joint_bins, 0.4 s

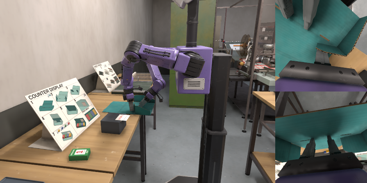R joints 100 33 37 139 -136 -91 157, 377 -141 901, 66 1 -75, -1 100 0, 41. L joints 107 -4 47 86 111 58 -109, 429 -47 902, -12 -4 -99, -33 94 0, 0. Torso joints 832. Base. Camera 178 1159 1374, 16 -95 -27, -99 -16 -3

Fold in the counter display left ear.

126 127 128 126 126 128 129 112 126 122 129 126 125 133 95 0 131 128 128 128
